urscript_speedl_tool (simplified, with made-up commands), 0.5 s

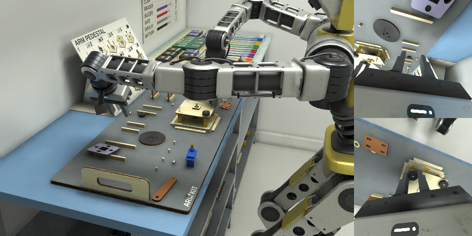R 128 507 1169, 0 100 0, 24 0 -97, 24. L -170 481 1021, 17 85 50, -95 0 32, 37. Base. Camera 588, 0 44 90, 100 -1 0

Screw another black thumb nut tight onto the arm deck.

right: speedl(in_tool([0.000, 0.000, 0.002, 0.00, 0.00, 2.22]), a=5)
right: rq_move(224)
left: speedl(in_tool([0.000, 0.000, 0.000, 0.00, 0.00, 0.00]), a=5)
left: rq_move(169)
set_base([0.000, 0.000, 0.000])
